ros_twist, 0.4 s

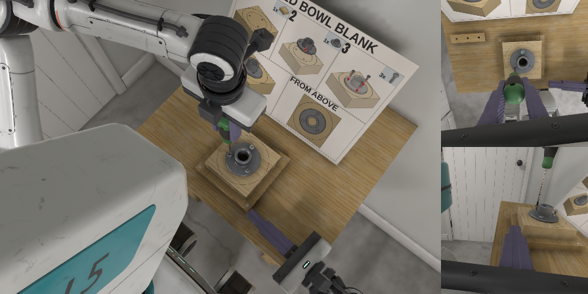R 306 -53 851, 9 98 -17, 100 -9 0, 0. L 378 80 1028, 1 0 -100, 9 -100 0, 31. Base. Camera 196 -101 1641, 23 25 -94, 65 -76 -5

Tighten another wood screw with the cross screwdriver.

right_twist: {linear: {x: 0.000, y: 0.000, z: 0.000}, angular: {x: 0.00, y: 0.00, z: 0.00}}
right_gripper: {position: 0.000}
left_twist: {linear: {x: 0.003, y: 0.001, z: -0.003}, angular: {x: -0.01, y: 0.00, z: -2.00}}
left_gripper: {position: 0.000}
cmd_vel: {linear: {x: 0.000, y: 0.000}, angular: {z: 0.000}}
